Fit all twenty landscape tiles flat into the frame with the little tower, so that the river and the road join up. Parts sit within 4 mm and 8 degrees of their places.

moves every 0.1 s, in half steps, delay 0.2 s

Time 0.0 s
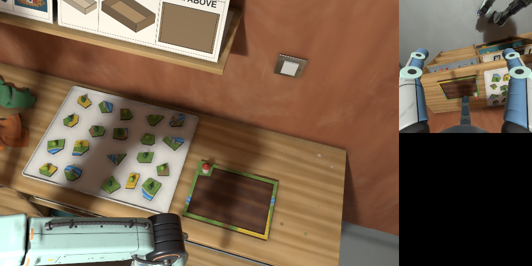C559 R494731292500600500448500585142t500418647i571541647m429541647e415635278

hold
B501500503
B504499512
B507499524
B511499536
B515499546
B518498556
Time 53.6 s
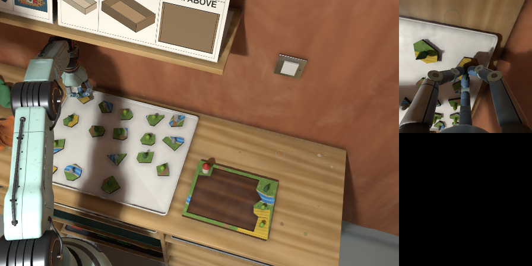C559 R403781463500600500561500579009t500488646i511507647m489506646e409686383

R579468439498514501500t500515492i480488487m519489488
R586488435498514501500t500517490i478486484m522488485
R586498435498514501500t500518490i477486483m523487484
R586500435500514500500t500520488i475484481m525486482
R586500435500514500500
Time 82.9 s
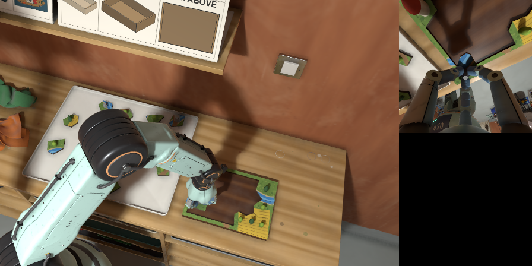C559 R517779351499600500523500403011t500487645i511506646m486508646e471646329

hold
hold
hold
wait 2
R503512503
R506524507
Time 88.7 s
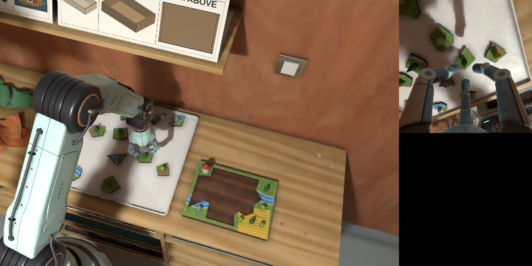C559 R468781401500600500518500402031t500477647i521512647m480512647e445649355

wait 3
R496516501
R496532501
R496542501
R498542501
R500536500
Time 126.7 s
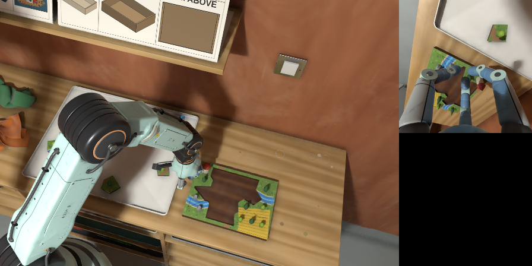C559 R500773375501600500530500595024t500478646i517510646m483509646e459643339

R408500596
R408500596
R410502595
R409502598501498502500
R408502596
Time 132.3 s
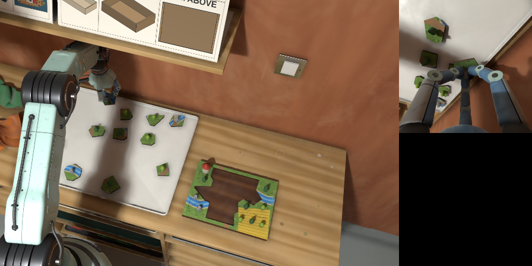C559 R435774451500600500518499598012t500487646i512507647m487507646e427668375

R588500443500494500500t500519489i476486483m523487484
R585498441500494500500t500515492i481488488m518490489
R585498441498492501500
R587500441498492499500
R588500443499492498500
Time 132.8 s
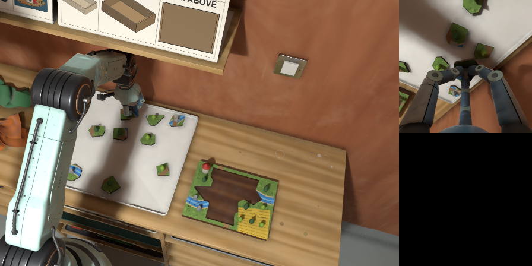C559 R458773435499600500511500599012t500487646i512507647m487507646e439659366

R587500441500492500500i480489488
R587500441500492500500
R586500443499492498500
R587500441498492499500
R589500440498494501500t500516492i479488487m520490488
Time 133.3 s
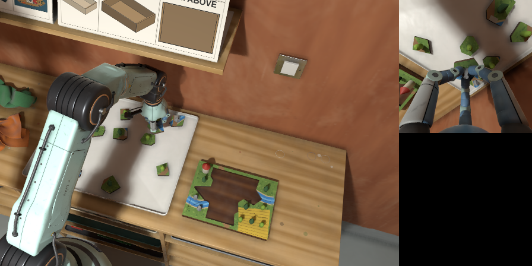C559 R482773418499600501503499600012t500487646i512507647m487507646e451656359

R587500441500494500500t500515493i480489488m518491489
R587500441499492498500
R587500441499492498500t500516491i479488486m520490487
R588500443499492498500t500514492i480488487m519490488
R587500441500492500500
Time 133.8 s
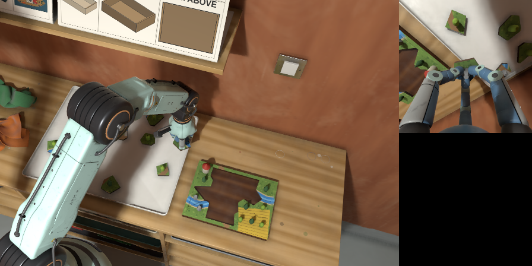C559 R506773402500600500496500600012t500488647i512507647m487507646e463656351

R587500441500492500500t500515491i479488486m520489487
R587500441499492498500t500514492i480489487m519490488
R586500443499492498500
R586502443500492500500t500514493
R589500440500494500500
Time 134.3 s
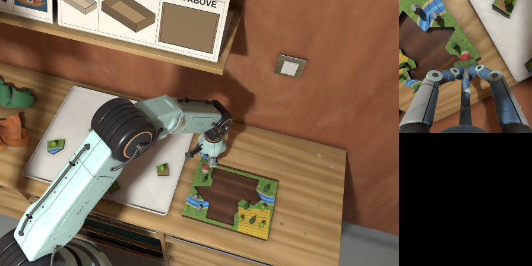C559 R529773385499600500488500599011t500488646i512507647m487507646e475659343

R587504441499494498500t500515492i479489486m520490487
R585508441499492498500t500514493i480489488m519490489
R579514447499492498500
R563520458499492498500t500515492i479489486m520490487
R547522468499492498500t500514492i480490487m519490488
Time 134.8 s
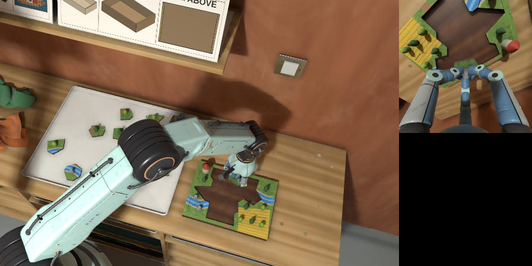C559 R553775369499600500481500598012t500487646i512507647m487507646e488669335

R532518479500494500500
R518512489500496500500t500514493i480490488
hold
R500500500499500498500
hold
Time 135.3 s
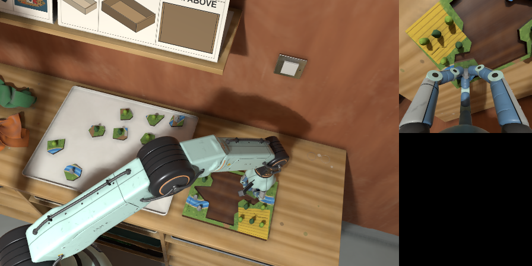C559 R563779362499600500476500597011t500488646i512507647m487507646e493675333

hold
hold
hold
hold
R500512500500502500500
R500526500
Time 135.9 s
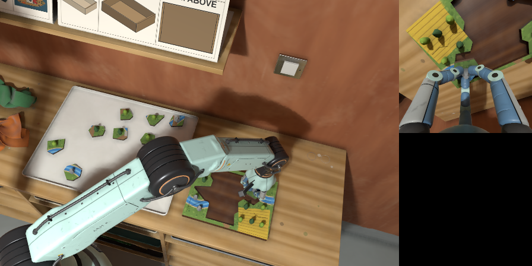C559 R563779363500600500476500597011t500487646i512507647m487507646e493674333

R498536501500502500500
R498536501
R498534501500502500500
R500526500
R502522499
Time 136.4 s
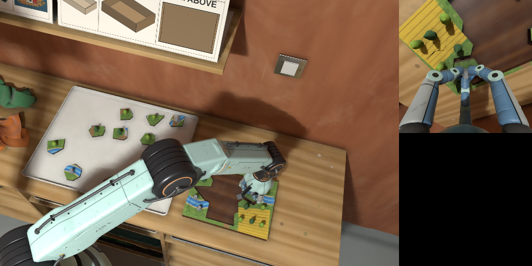C559 R562788363500600500478500598011t500487646i512507647m487507646e495679334

R500518500
R501512498
R505504496
R507502494
R505502495i479491488m520491488
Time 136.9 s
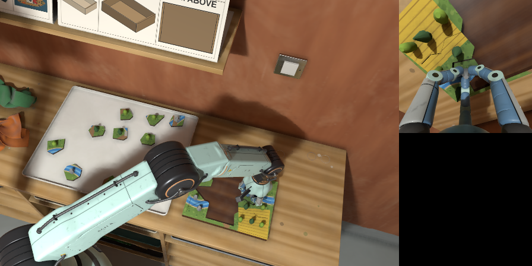C559 R563791362500600500478500598011t500487646i512507647m487507646e496682334

R501504498
R500506500
hold
Rt500514492i478490486m521490487
Rt500516491i475488484m523489485
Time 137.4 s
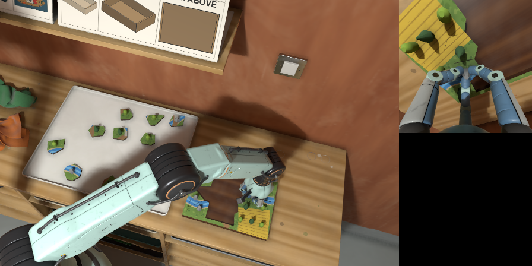C559 R563792362500600500478500598012t500488646i512508647m487508646e496683333

Rt500518489i473487481m526487482
Rt500519489i472487480m527487481
hold
Ri472487481
hold
Rt500514493i478490487m521490487
Rt500505498i492496497m508496497
Rt500499500i501500500m499500500
Rt500497500i502502500m498502500
Rt500495499i504503499m496502499
Rt500490500i507504500m493504500
Rt500492500i508504500
Ri507504501
R500498500i506503501m497502501
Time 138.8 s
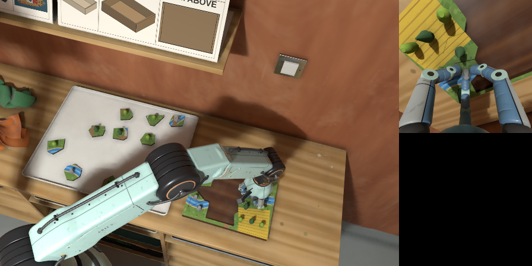C559 R563792362500600500478500598027t500478646i518511646m481511646e496683334

R500486500
R500468500i501500500m501500500
R498446501i497499500
R492432502i497498500
R468434511m501499500
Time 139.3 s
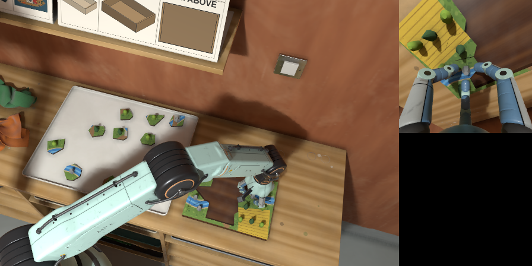C559 R563786362500600500478500598033t500477646i523513647m479512647e495678333

R439444521
R419464529
R409486531
R403496533
R403498533
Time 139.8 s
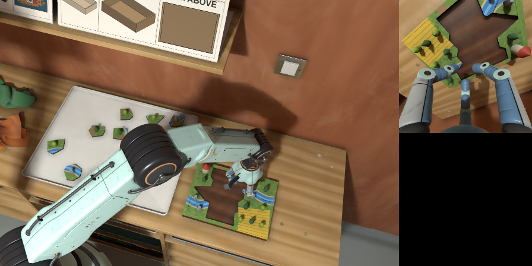C559 R547774368500600500478500598030t500477646i520512647m480512647e483662335

R403500533
R405500530
R405500532
R403500533
R403500533
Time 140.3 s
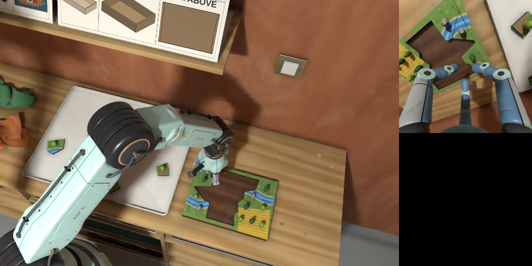C559 R520774377500600500478500598030t500477646i520512647m480511647e469651340

R403500533
R405510532
R412520528
R428528524
R443532520
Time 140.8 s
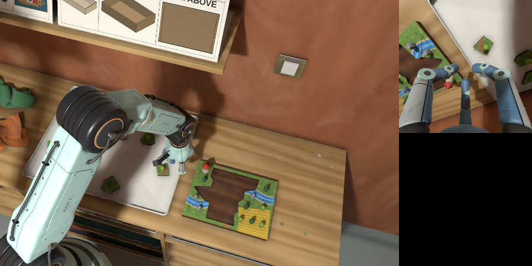C559 R495776386500600500478500598030t500477646i520512647m480511647e457646345

R462528513
R475520507
R488508503
R496502501
hold
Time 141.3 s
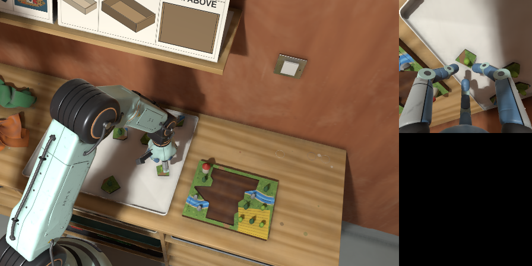C559 R485782389500600500478500598030t500477646i520512647m480511647e454648349

hold
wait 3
R498516499
R495532497
R496542499
R498542501
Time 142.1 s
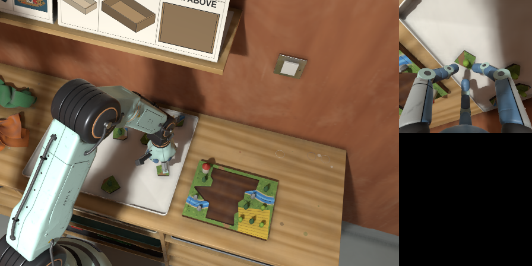C559 R484785389500600500478500598030t500477646i520512647m480511647e455650351

R500536500
R500524500
R499512498
hold
R500500500
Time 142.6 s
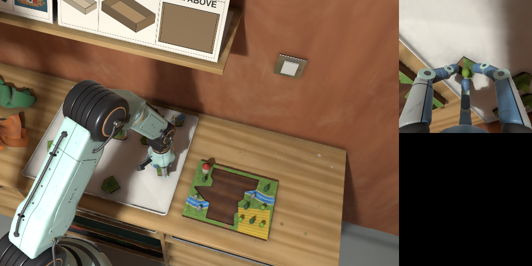C559 R484793389500600500478500598030t500477646i520512647m480511647e457655354

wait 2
Rt500504501i495497500m504498500
hold
Rt500504500i495497500m504498500
Rt500506500i495497500m504497500
Ri495497500m504497500
Rt500505500i495497500m504497500
